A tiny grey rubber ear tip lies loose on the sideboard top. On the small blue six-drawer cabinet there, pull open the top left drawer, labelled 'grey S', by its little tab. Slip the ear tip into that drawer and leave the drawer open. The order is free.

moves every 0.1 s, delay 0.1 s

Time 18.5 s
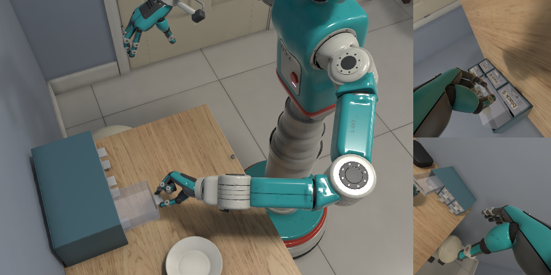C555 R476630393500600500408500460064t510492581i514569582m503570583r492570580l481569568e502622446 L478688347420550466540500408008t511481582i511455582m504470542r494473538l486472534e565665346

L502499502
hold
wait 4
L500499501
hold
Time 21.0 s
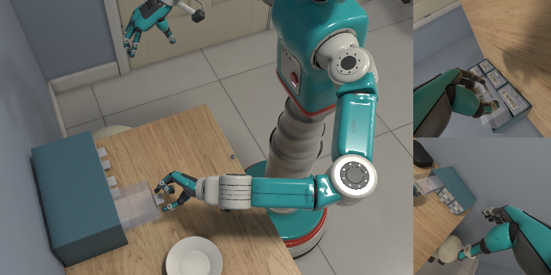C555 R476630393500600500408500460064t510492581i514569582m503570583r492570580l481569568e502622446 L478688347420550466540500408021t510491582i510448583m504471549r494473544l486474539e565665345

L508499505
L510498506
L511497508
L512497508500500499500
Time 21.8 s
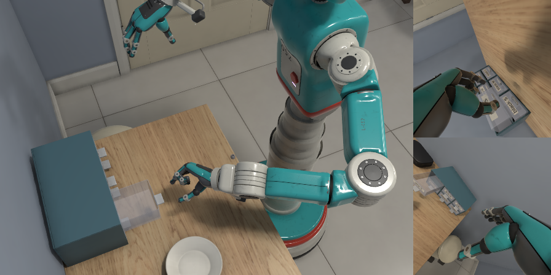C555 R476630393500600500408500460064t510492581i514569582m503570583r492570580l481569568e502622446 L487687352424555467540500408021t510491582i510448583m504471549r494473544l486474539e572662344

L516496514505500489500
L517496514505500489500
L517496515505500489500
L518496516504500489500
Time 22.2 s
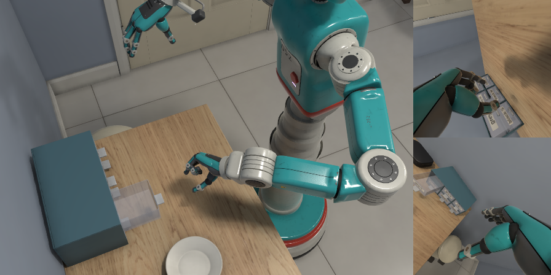C555 R476630393500600500408500460064t510492581i514569582m503570583r492570580l481569568e502622446 L495686358435571472540500408021t510491582i510448583m504471549r494473544l486474539e575658344

L517496517505500489500t500496500i500503500
L516496517505500488500t500488498i501512498m500500499r500500499l500500499
L516496518505501488500t500495500i500505500m499500500l500501500
L515497518505501488500t500487497i501513497m500500498r500500498l500500499
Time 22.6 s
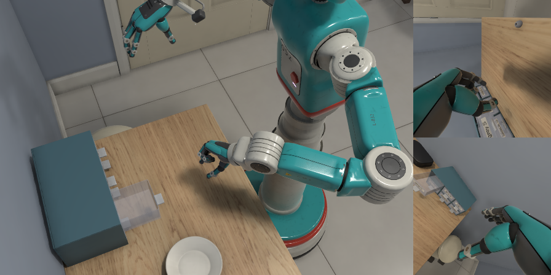C555 R476630393500600500408500460064t510492581i514569582m503570583r492570580l481569568e502622446 L502685365448582477540500408010t510483581i511456582m504471549r494473543l486474539e577657343

L514499518505500488500t499504501i499495501m500500501r500500501l500500501
L514500517505500488500r500500501
L513501516505500488500m500500501
L512501515505500488500
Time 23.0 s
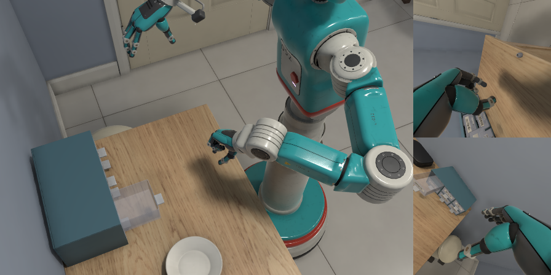C555 R476630393500600500408500460064t510492581i514569582m503570583r492570580l481569568e502622446 L507685371461591483540500408013t510485582i510453583m504471549r494473544l486474540e576656343

L510502514505500488500
L509503512505500489500e492499500
L508504511505500489500
L507504510505500490500
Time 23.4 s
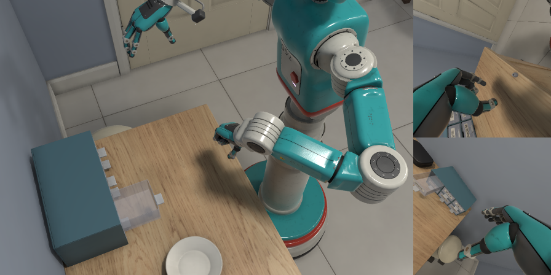C555 R476630393500600500408500460064t510492581i514569582m503570583r492570580l481569568e502622446 L511686376477597490540500408016t509487582i510451583m504471549r494473544l486474540e574656343

L506506509504500490500
L506507508504500490500t501500500
L505507507504500491500
L504506506503500492500
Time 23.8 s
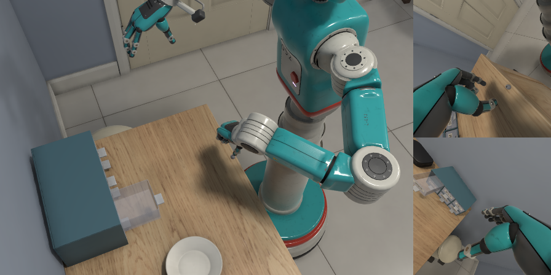C555 R476630393500600500408500460064t510492581i514569582m503570583r492570580l481569568e502622446 L514689380492600497540500408016t510487582i510451583m504471549r494473544l486474540e571657343

L503506505502500494500
L503505505502500496500
L502505504
L502504503
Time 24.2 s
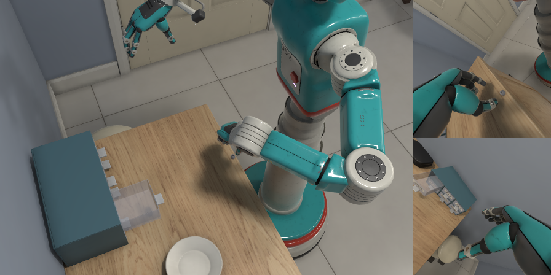C555 R476630393500600500408500460064t510492581i514569582m503570583r492570580l481569568e502622446 L515692381500600500540500408016t510487582i510451583m504471549r494473544l486474540e569658344

L501503502
hold
hold
hold
L501501501i500501500
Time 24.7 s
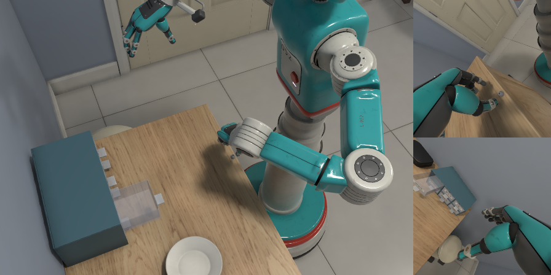C555 R476630393500600500408500460064t510492581i514569582m503570583r492570580l481569568e502622446 L515693382500600500540500408016t510487582i510451583m504471549r494473544l486474540e569659344

L501503501t500498500i500502500l500500499
L500505501t500491498i501509498m500500499r500500499
L500506501t500499500i500501500m500499500r499500500
L501507501m500500501
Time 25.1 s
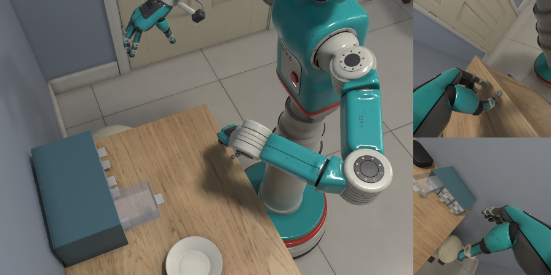C555 R476630393500600500408500460064t510492581i514569582m503570583r492570580l481569568e502622446 L515695381500600500540500408009t510483582i510456582m504471549r494473543l486474539e569659344

L501507501t500503501m500500501
L501507501
L501506502
L501505502
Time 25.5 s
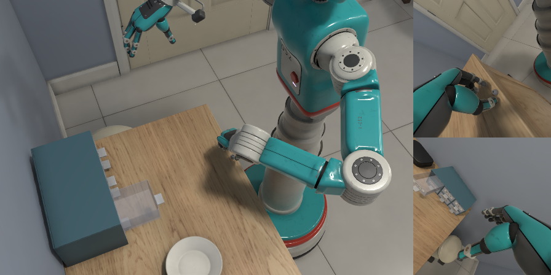C555 R476630393500600500408500460064t510492581i514569582m503570583r492570580l481569568e502622446 L516698381500600500540500408013t510485582i510453583m504471549r493474544l486474539e569661344

L500504501
hold
L501501501
hold
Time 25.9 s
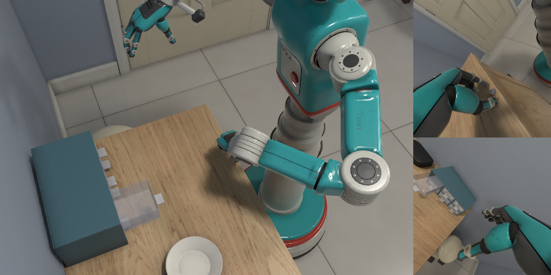C555 R476630393500600500408500460064t510492581i514569582m503570583r492570580l481569568e502622446 L515700381500600500540500408013t510485582i510453583m504471549r493474544l486474539e569661344

hold
L500500502
L500502502
L500504502
L501505502
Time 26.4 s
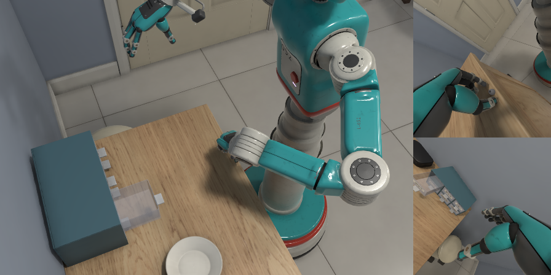C555 R476630393500600500408500460064t510492581i514569582m503570583r492570580l481569568e502622446 L515701381500600500540500408013t510485582i510453583m504471549r493474544l486474539e569662344

L501504502
L501503501
hold
hold
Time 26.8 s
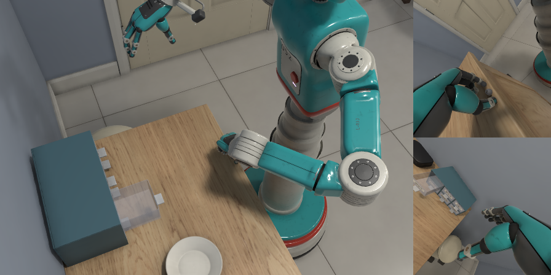C555 R476630393500600500408500460064t510492581i514569582m503570583r492570580l481569568e502622446 L515702382500600500540500408013t510485582i510453583m504471549r493474544l486474539e569662344

hold
Lt500494500i500505500r501500500
hold
Li500506500
Lt500493500i501507500
Li501506500
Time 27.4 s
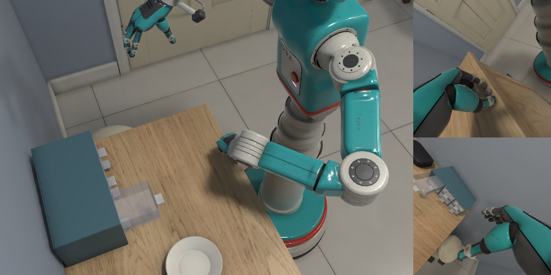C555 R476630393500600500408500460064t510492581i514569582m503570583r492570580l481569568e502622446 L515702381500600500540500408008t510482583i510457583m504471549r494474544l486474539e569662344

Lt500492499i501506500
Lt500490499i501506500
Lt500489499i500506499
Lt500491499
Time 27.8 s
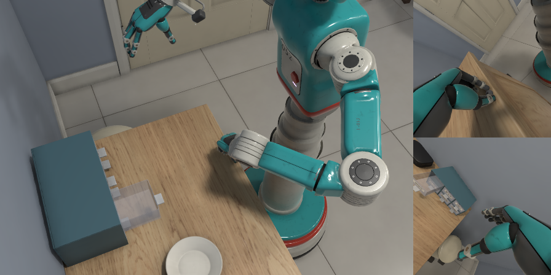C555 R476630393500600500408500460064t510492581i514569582m503570583r492570580l481569568e502622446 L516702381500600500540500408003t510480583i511463584m504471549r494474544l486474539e569662344

Lt501488496i501508497m500500499r500500499
Lt501487495m500500498r500500498l500500498
Lt501485495i502510497
Lm500500498r500500498
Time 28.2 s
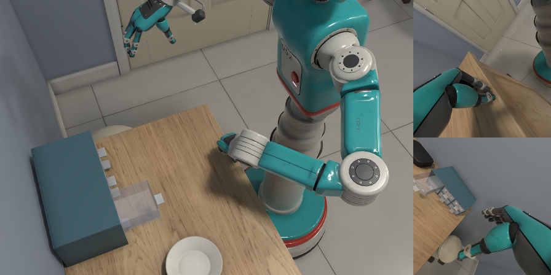C555 R476630393500600500408500460064t510492581i514569582m503570583r492570580l481569568e502622446 L515702381500600500540500408000t510478583i511465583m504471548r494473542l486474538e569662344

Lm500500498r500500498l501500498
L501499502
L500497502
L500495501t501490497i500507497m500500498r500499499l500499499
